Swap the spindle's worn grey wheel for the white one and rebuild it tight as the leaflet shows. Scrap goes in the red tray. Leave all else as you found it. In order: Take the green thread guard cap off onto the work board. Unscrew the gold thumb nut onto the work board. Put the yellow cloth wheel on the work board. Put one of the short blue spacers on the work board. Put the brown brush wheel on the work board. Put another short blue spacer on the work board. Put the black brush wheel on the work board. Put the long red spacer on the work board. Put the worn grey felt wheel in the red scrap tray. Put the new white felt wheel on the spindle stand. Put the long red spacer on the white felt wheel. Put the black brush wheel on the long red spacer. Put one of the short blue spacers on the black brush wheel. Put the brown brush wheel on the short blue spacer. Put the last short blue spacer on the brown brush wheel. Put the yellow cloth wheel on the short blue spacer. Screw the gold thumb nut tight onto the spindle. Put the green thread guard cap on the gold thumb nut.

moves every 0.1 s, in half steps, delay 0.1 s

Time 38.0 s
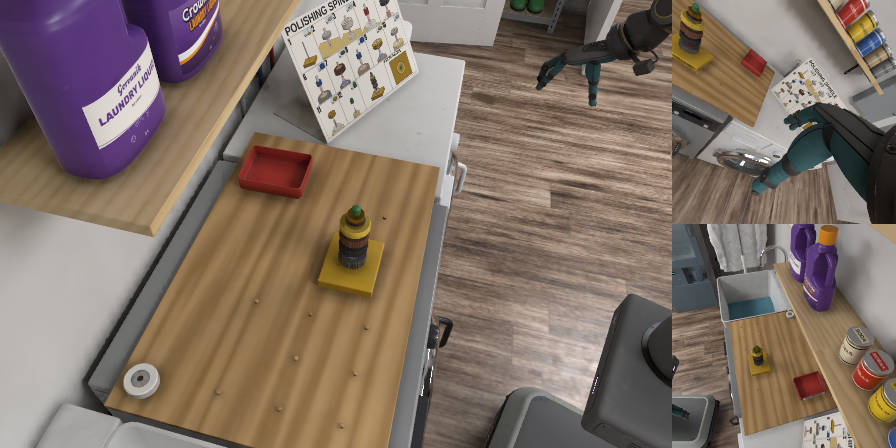C550 R612653456499600501415499552081t513490603i518589604m503589605e657620371

hold
R499494502
R499482502e500482500
R499470502e500468500
R500464500e501460498
R500472500e501470498
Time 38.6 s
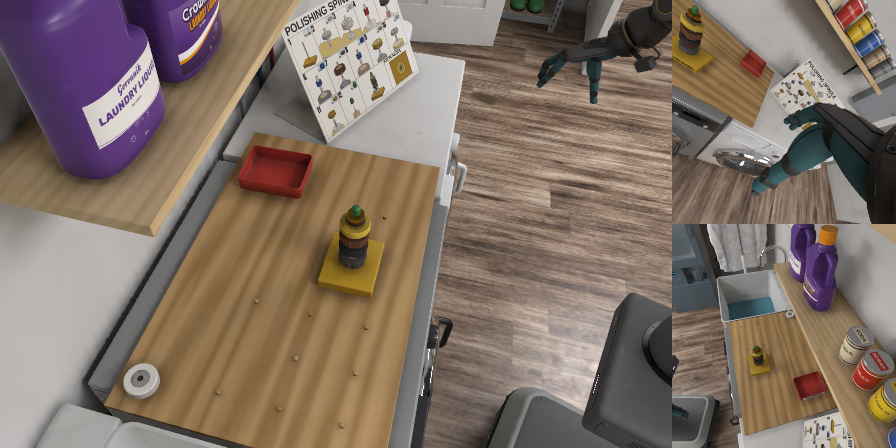C550 R612651456499600502415499552081t513490603i518589604m503589605e657618371

hold
hold
hold
hold
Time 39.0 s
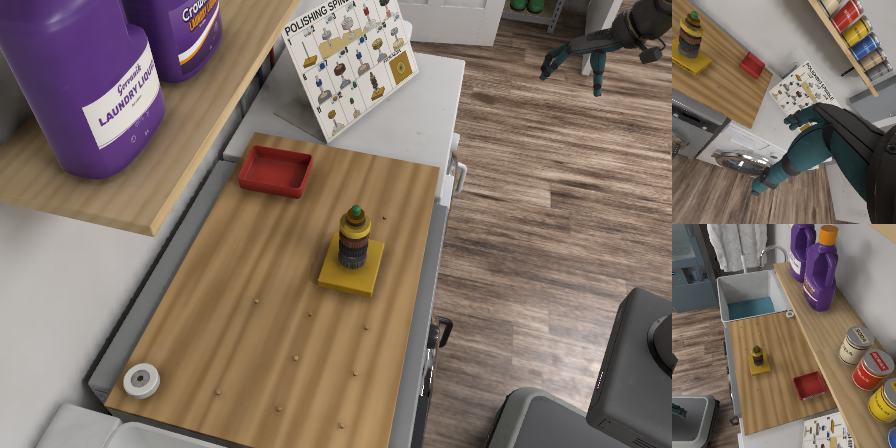C550 R612647456499600502415499552081t513490603i518589604m503589605e657615370

hold
B504498503
B512493510
B523486518
B533479527
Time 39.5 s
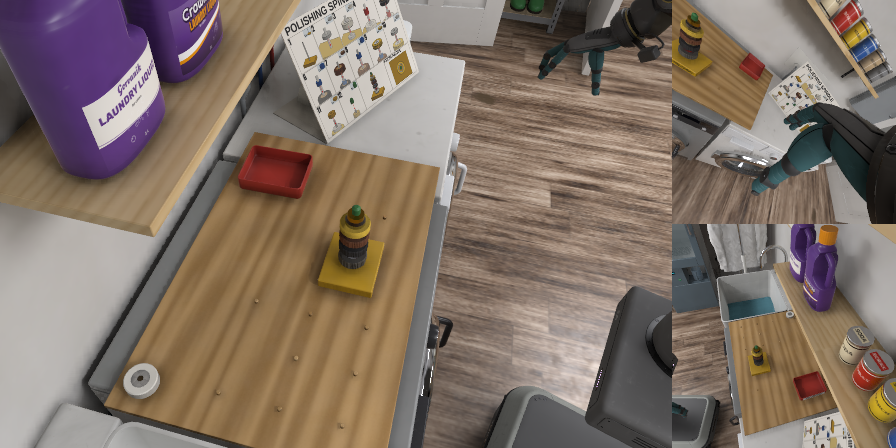C550 R610647457499600502414498551081t513490603i518589604m503589605e656615372

B542474534
B549471539
B554469543
B556468545
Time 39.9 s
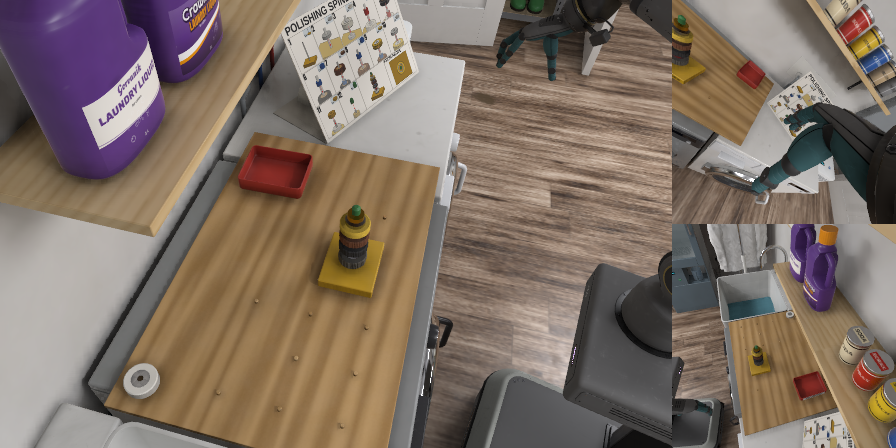C550 R590647468499600502410499543081t513490603i518589604m503589605e644615388

B555468544
B552470541
B547473537
B539477531
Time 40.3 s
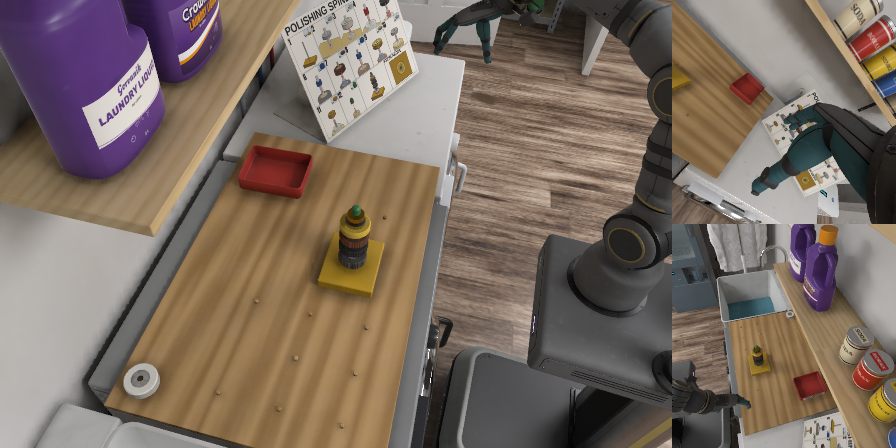C550 R561647479499600501405499531081t513490603i518589604m503589605e625615407

B530482524
B519488516
hold
hold
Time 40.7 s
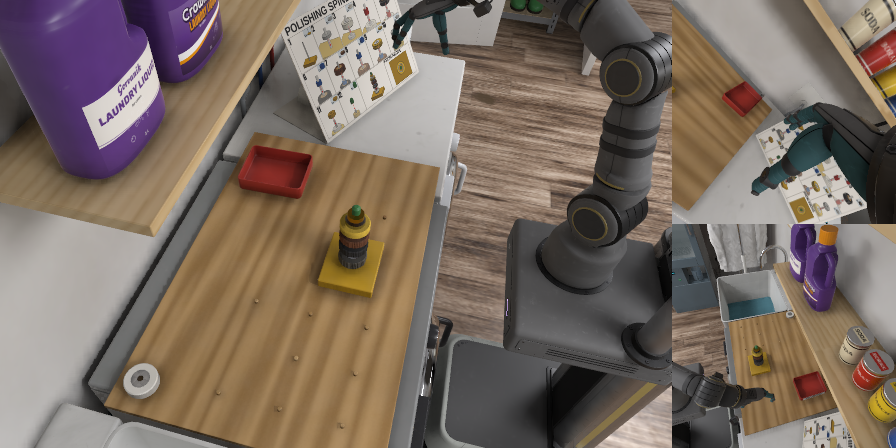C550 R543648484499600501403499524081t513490603i518589604m503589605e614615416

hold
hold
hold
hold
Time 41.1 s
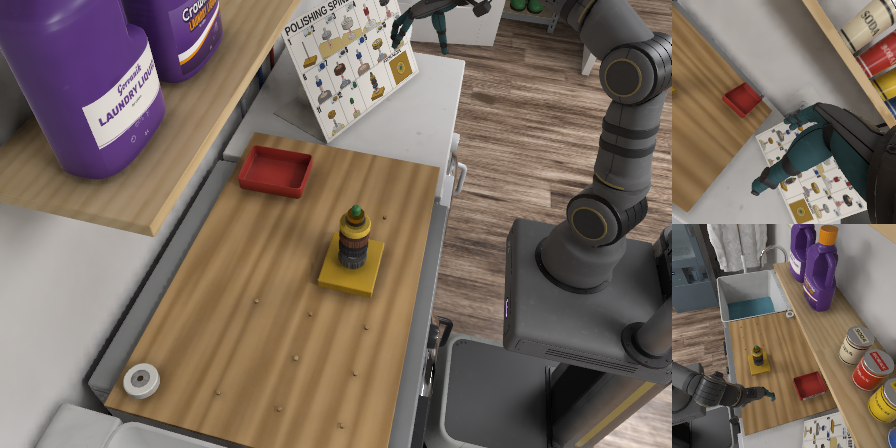C550 R544647484499600501403499524081t513490603i518589604m503589605e613615416

hold
hold
Ri501500500
Rm501500500
Ri502500500m502500500
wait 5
R496500498
R486506483
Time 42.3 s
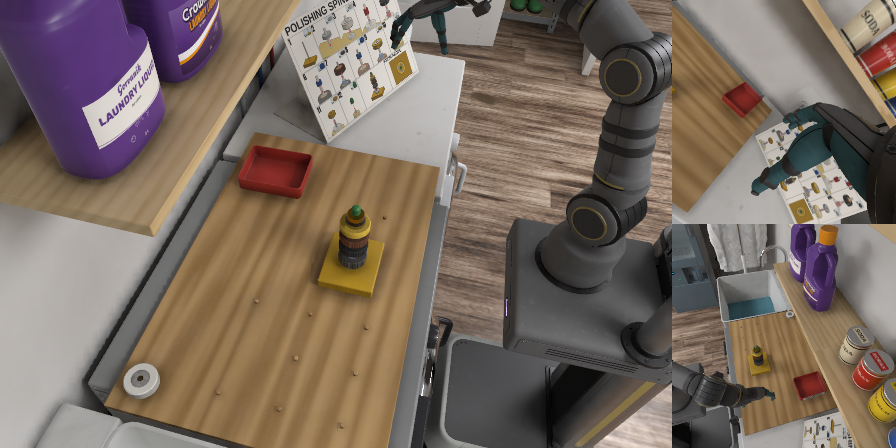C550 R544647484499600501403499524081t513490603i520589604m505589605e613615416

R464514457499498497500
R440524419496496495500
R416534378497494494500
R405544340497492494500
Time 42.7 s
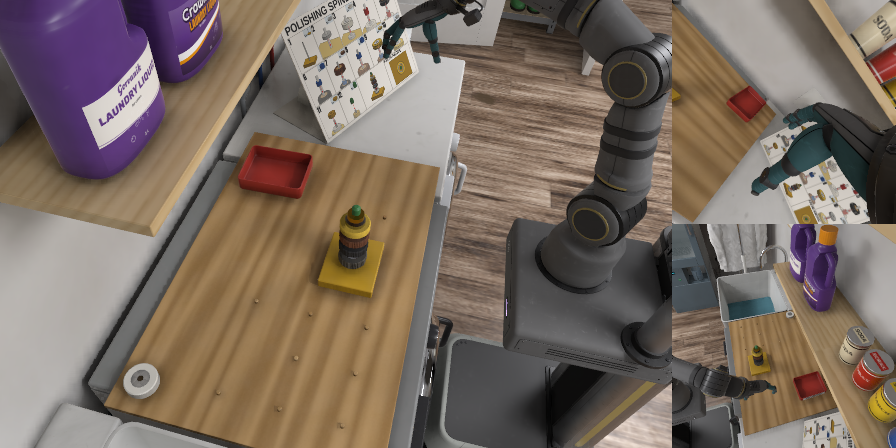C550 R538650476500600500403500523081t513490603i520589604m505589605e614614415

R405550308500488496500
R416554284501486498500
R433554273502482501500
R455550276501480503500e535496469
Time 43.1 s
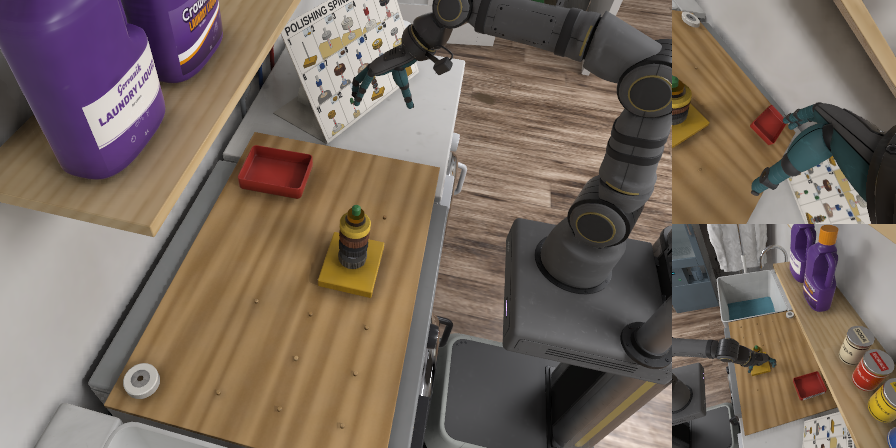C550 R523658447503600500401503517081t513490603i520589604m505589605e616613408

R475544292502480505500e536498481
R491538319499480506500e534498492
R499528358499484506500
R503518408497488505500
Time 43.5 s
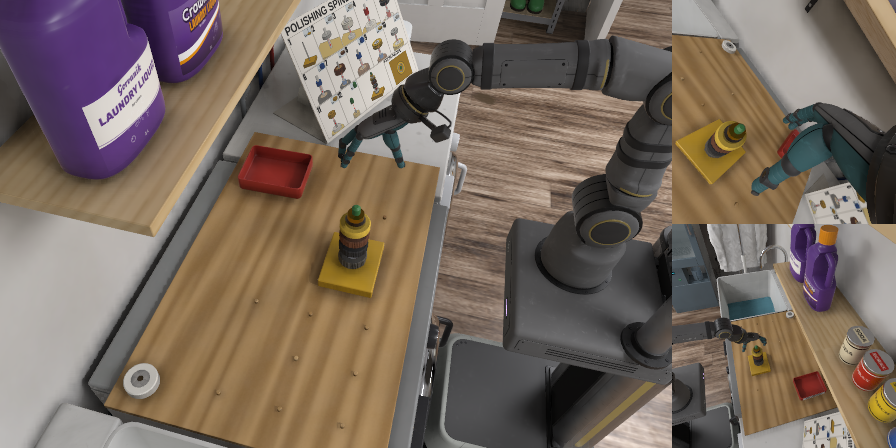C550 R519665415500600502400500506081t513490603i520589604m505589605e621613404

hold
R502504480
R501500494500498500500
hold
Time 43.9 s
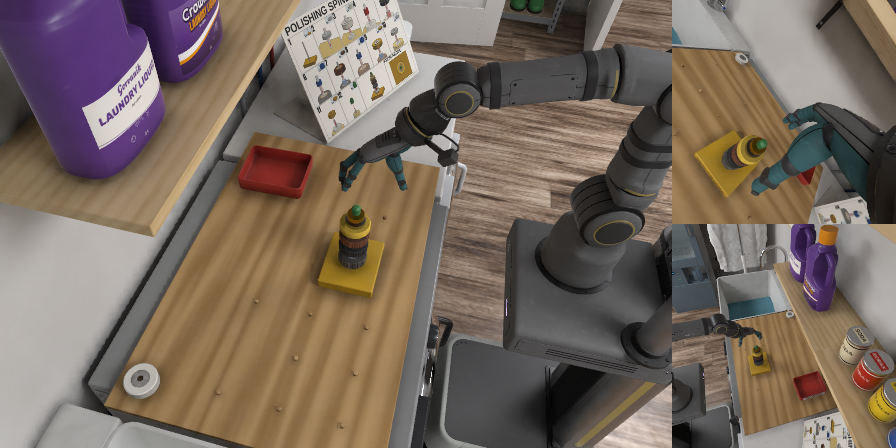C550 R519666406498600501400498503081t513490603i520589604m505589605e623613403

R499500502
hold
R495502502t500503501i500494501m500497500
R483506502t500508501i500489501m500491500
R470512501t500511501i500486501m500488500
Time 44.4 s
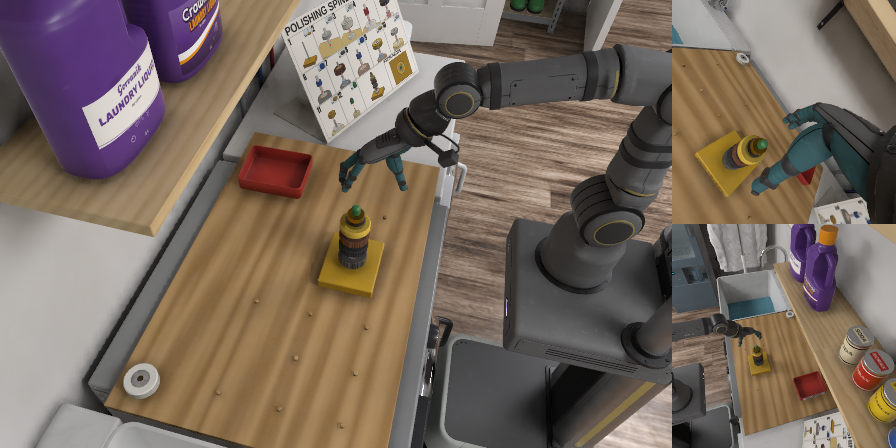C550 R519667406499600501400499502081t513490603i520588605m505589605e623613403

R460516503t500512500i500488500m500488500
R458518502t500511500i500489500m500488500
R468512500t500511500i500496500m500489500
Rt500506500i500496500m500495500
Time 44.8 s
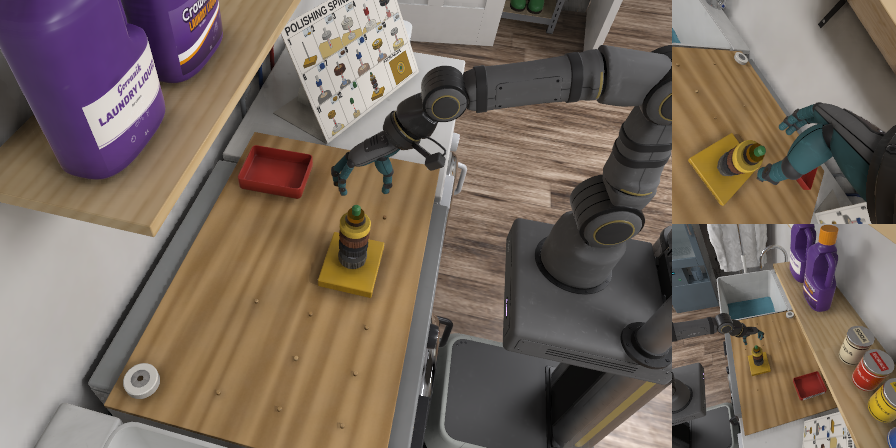C550 R515668406499600501400499502060t513502605i520573606m505576605e618613404

Rt500505500m500496500
Rt500512499i500493499m500495499
Rt500502500i500499500m500498500
Rt501511499i500494500m500494499
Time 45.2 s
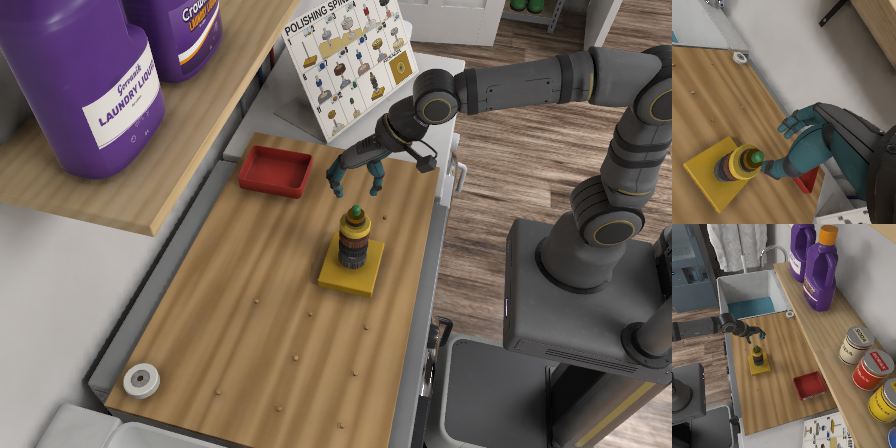C550 R512669406499600501400499502042t513512605i520567605m505567605e615613404

Rt500496500i500502500m500501500
hold
hold
hold
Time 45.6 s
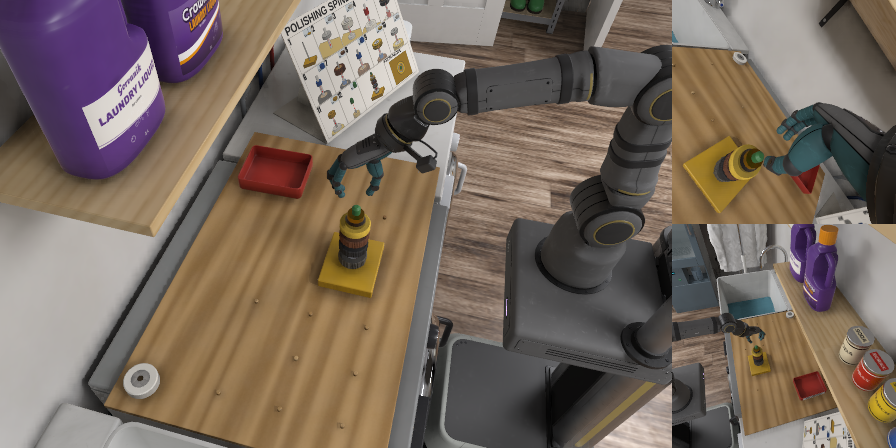C550 R512669406499600501400499502038t513515604i520565605m505565605e615613404

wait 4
R498498504
hold
hold
hold
R503514504t500503500i500497500m500497500
R504528505t500506500m500498500
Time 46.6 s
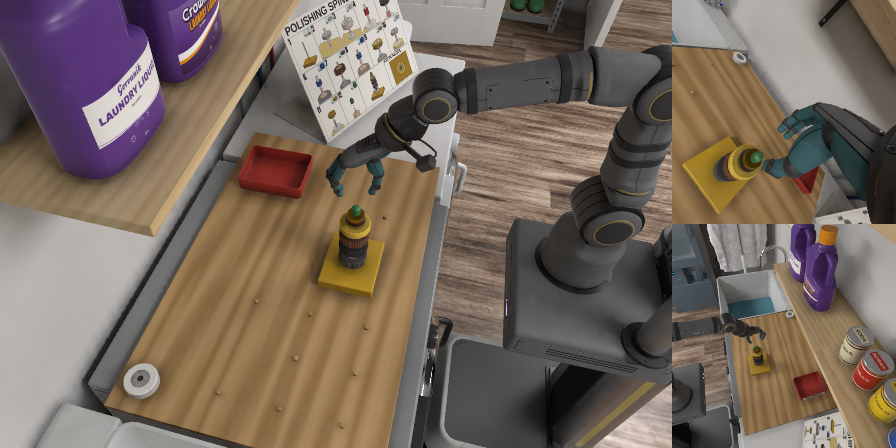C550 R512669406499600501400499502042t513512604i520567605m505567605e615613404

R506546506t501521496i499490499m500491498
R506554506t500503500i500499500m500499500
R504556505t501516496i499491498m500491498
R503550504t500491502i501503501m500503502
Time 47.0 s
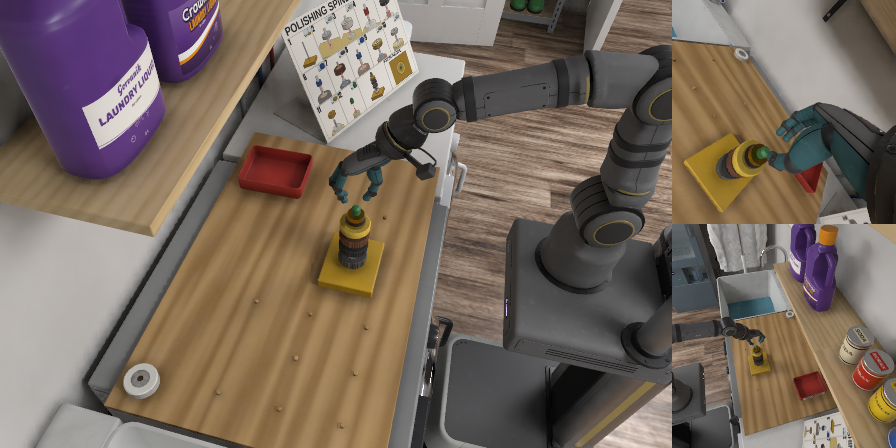C550 R512675406499600501400499502023t513525603i519560605m505561604e615613404

R501534503m500503501
Ri501505501
Rm500502500
hold
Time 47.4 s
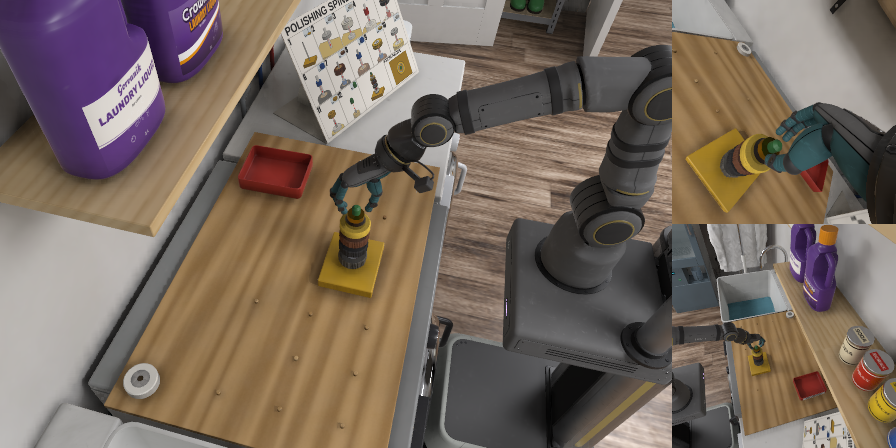C550 R513681407499600501400499502032t513518605i520563606m505563605e614613404

hold
hold
Rt500507500i500495500m500495500
hold
Ri500495500
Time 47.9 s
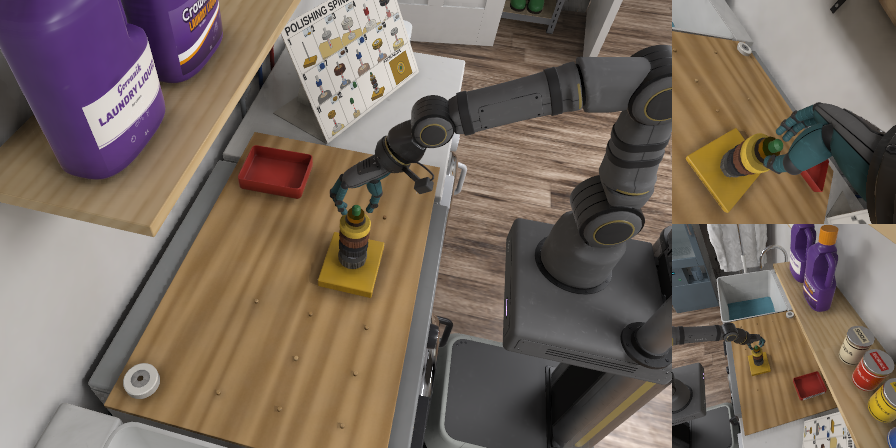C550 R513682407499600501400499502030t513519605i520561605m505561605e614613404

Rt500506500i500495500m500495500
Ri500495500m500495500
Rt500504500i500495500m500495500
Rt500505500i500495500m500495500
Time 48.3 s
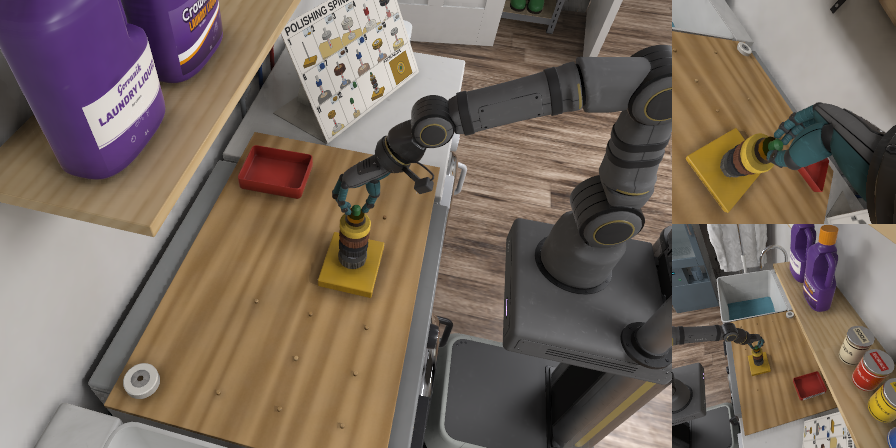C550 R513682407499600501400499502017t513525605i520555605m505555605e614613404

Rt499505500i500495500m500495500
Rt499503500i500495500m500495500
Rt500504498i499498499m500499499
Rt501512496i499495498m500497498
Rt502520492i498492496m500494496
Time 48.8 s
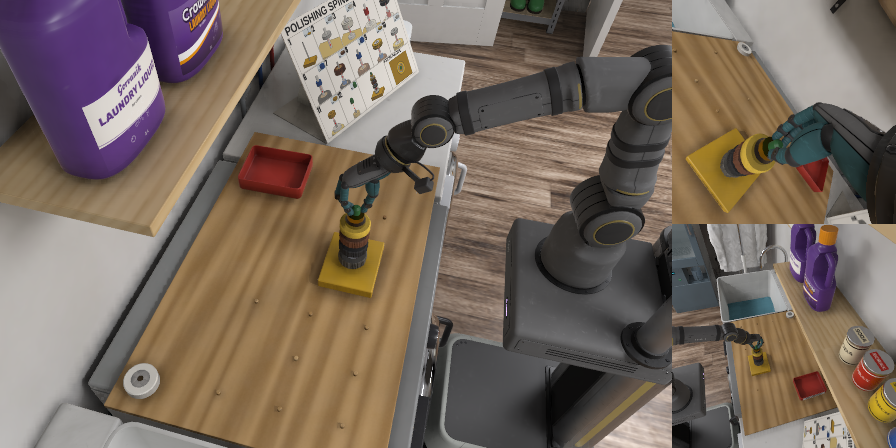C550 R513682407499600501400499502011t513528605i520551606m505551605e614613404

R499496502t502521491i498490496m500492496
R499486502t502520492
R498472504m499492497
R498456504
R499456502
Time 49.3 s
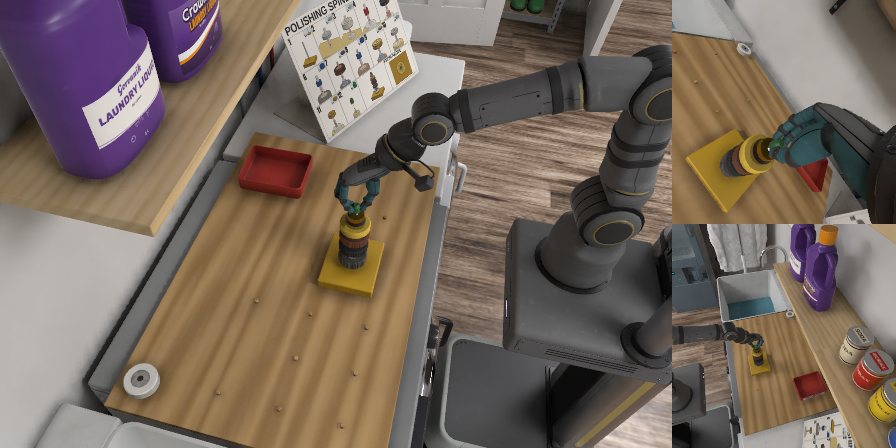C550 R513679407499600501400499502008t513530604i520551605m505550604e614613404

R499470502
hold
hold
hold
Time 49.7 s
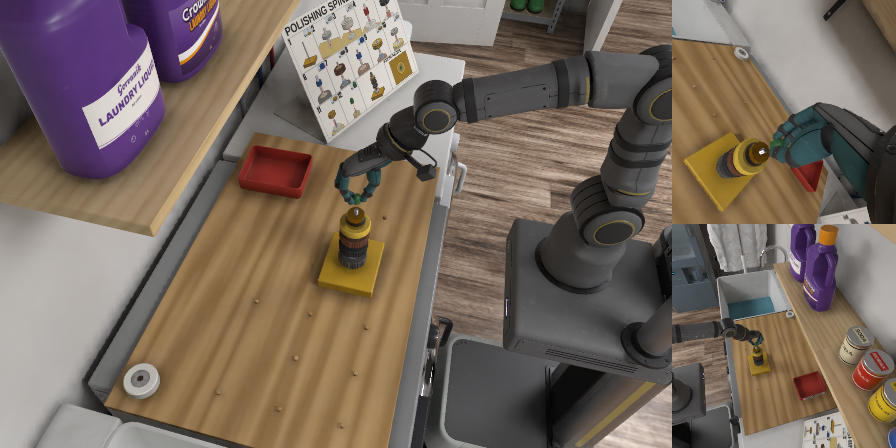C550 R513675407499600501400499502007t513531604i520551605m505550604e616613404

hold
R484502487500506500500
R467502468499514502500
R440506439501526503500
R416512417502536505500
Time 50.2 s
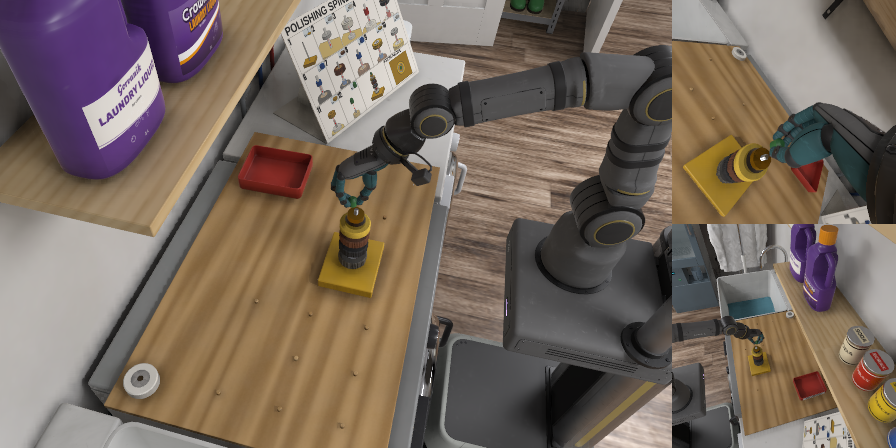C550 R510675404499600501400498506007t513531604i520551605m505550604e614613404

R399526398502548508500
R391544392502554508500
R393564395501554510500
R400586404501548510500
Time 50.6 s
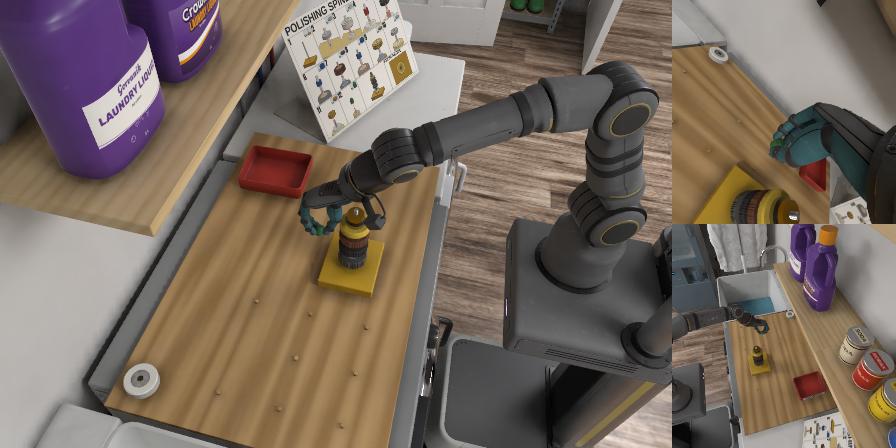C550 R495679389497600503405497531007t513531604i520551605m505550605e599617400

R419610419502534508500
R439630437
R459646454
R474654469
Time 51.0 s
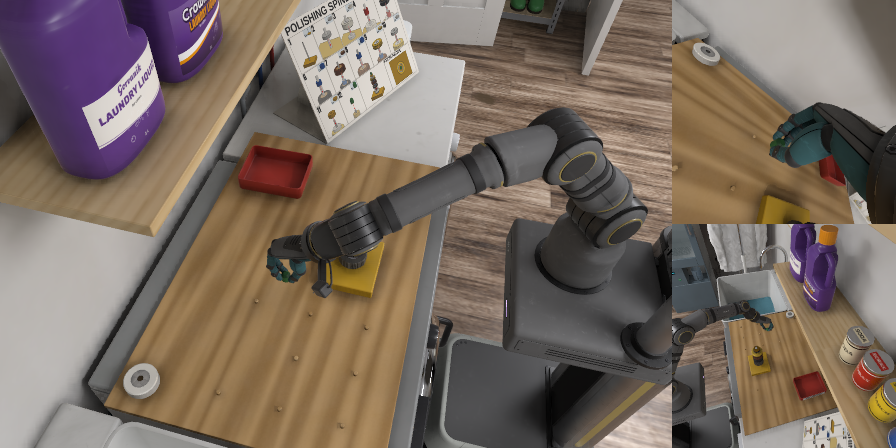C550 R483697376495600505412493548007t513531604i520551605m505550605e582629389

R488646484
R497628496
R501596503
R503568504
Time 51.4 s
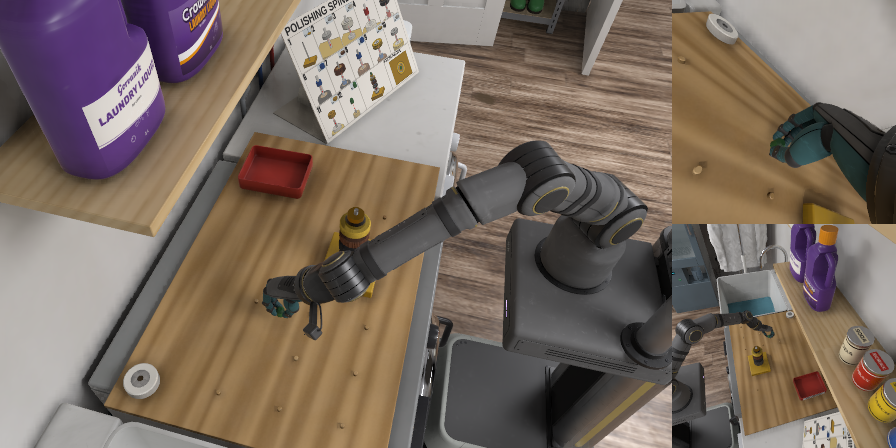C550 R480719373494600505413493548007t513531604i520551605m505550605e574639383

R501538503
hold
hold
Rt501517493i498489496m500492496
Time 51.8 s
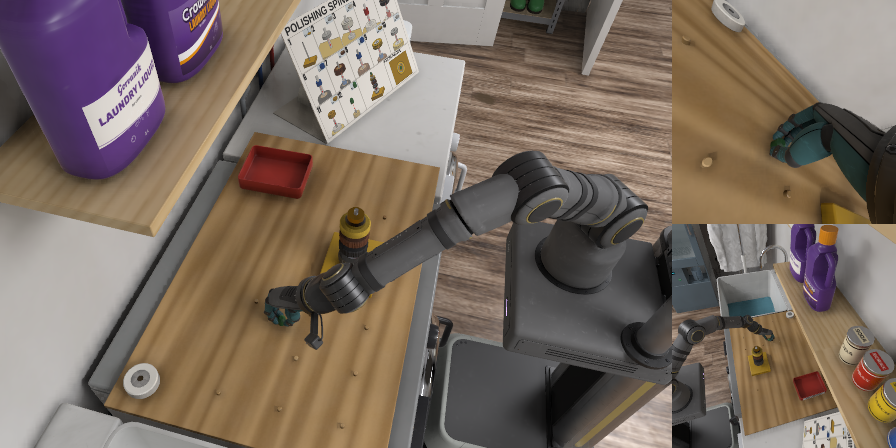C550 R480725373494600505413492548006t513532604i520551605m505550605e572643381

hold
hold
R501506503500502500500t501508497i499494498m500496498
R501506503500504500500t501500500i499500500m500499500
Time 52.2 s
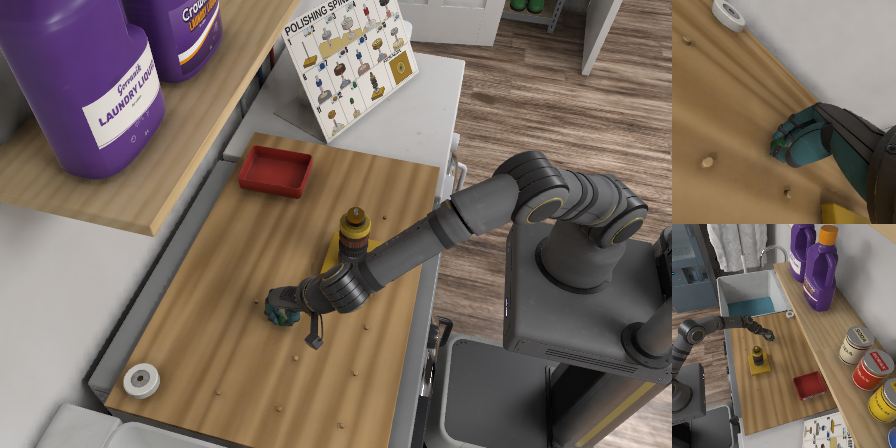C550 R480725373494600504412492548006t513532604i520551605m505550605e572643381

R501504503500506500500t500499500i500501500m500501500
R501498503t500498500i500501500m500501500
R499482502t500497500i500501499m500502499
R499458502t500496501i500502500m500502500
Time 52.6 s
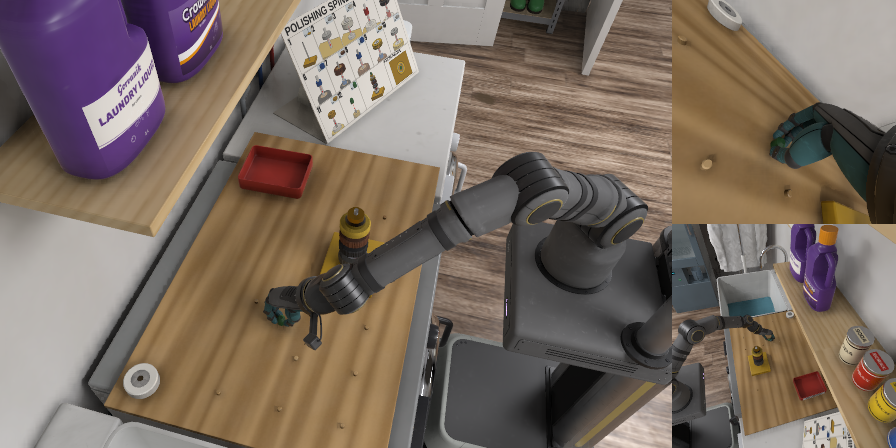C550 R480725373494600505414492550010t513531603i521553605m505553605e572643381

R497418501t500488501i500509500m500509500
R500386500t500484500i499514500m500514500
R506360501t500486500i499511500m501512500
R514348508t500491500
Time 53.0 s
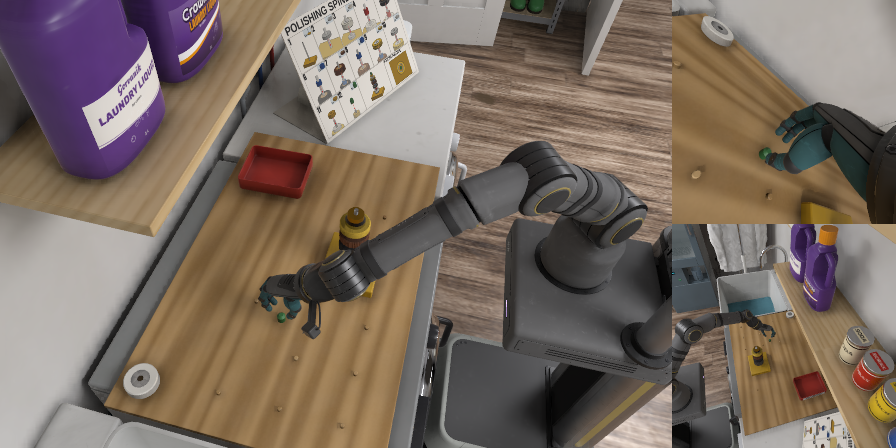C550 R480715373494600505414492550027t513521604i520561605m505560605e575639383

R525344525i500502500
R537350541499506497500
R548376554497536496500
R555404562496570498500
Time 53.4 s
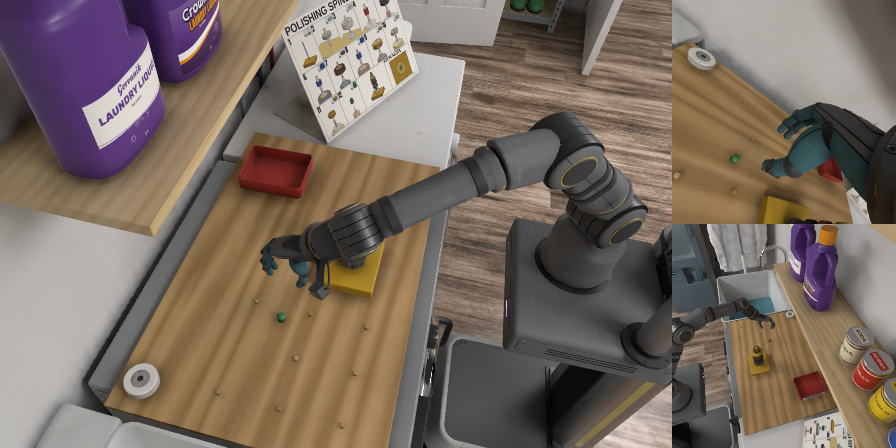C550 R484689377494600504415492552043t513512604i520567605m505567605e582630387

R562434566496598498500
R567452573496612498500
R578468582495618497500
R586482589495618497500
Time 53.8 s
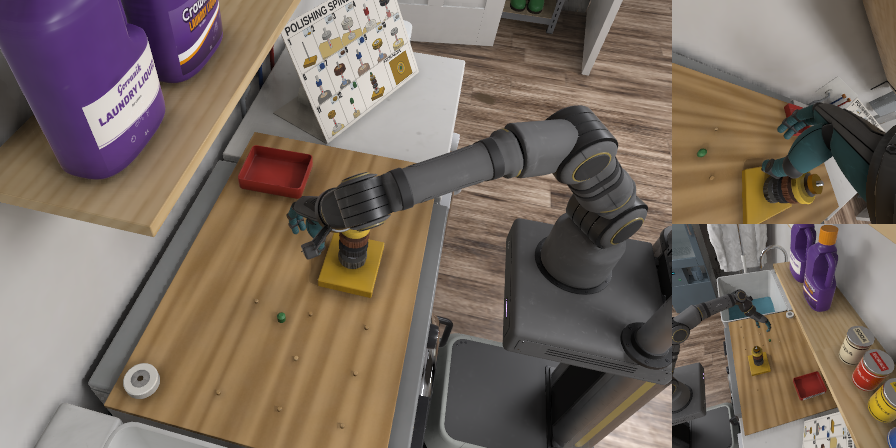C550 R494678386497600504450495586043t513512604i520567605m506567605e585627387

R589492591497614496500
R586498589497606496500
R573500575497588496500
R555500558499566497500
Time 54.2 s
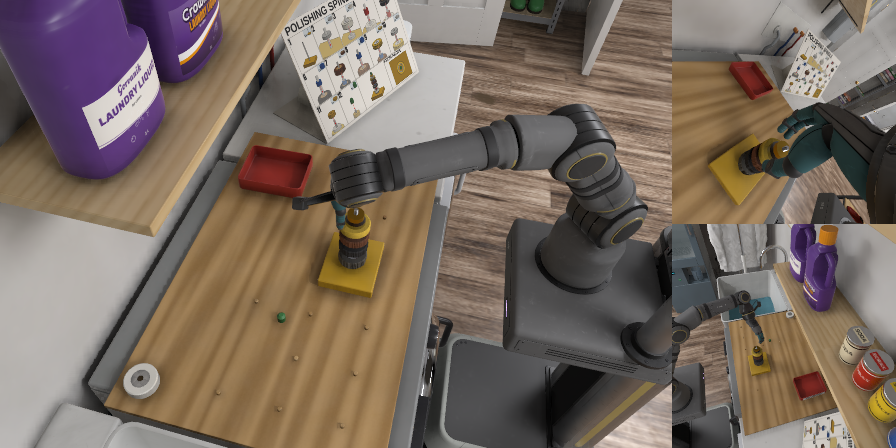C550 R508676399500600502508498600043t513512604i520567605m506567605e585627388

R534500537499540497500
hold
hold
R503500504501504498500
